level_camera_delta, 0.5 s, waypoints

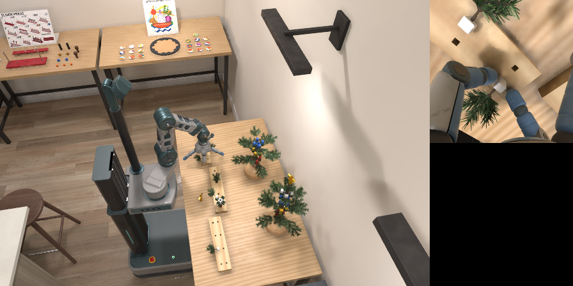R -87 1620 1205, 0 100 0, 15 0 -99, 24, tips 0 -21 157, 124 0 138, 0 22 157, -124 0 138. Base. Camera 1665, -1 77 63, 100 1 0

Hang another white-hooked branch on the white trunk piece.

R500500500500500500489t500507500i500500500m500495500r501500500 B500500500
